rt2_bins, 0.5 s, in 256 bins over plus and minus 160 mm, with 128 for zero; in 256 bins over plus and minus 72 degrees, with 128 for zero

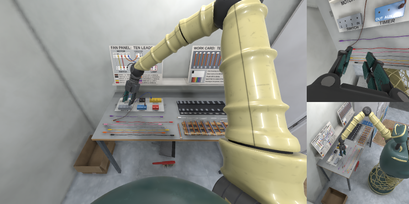R 728 -32 172, -6 39 -92, -71 -67 -24, 41. Base. Head -18 40. Camera 131 -27 637, 73 -24 -64, -31 -95 0

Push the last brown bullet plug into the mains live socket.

0 131 185 96 167 166 106 163 128 128 128 128 128
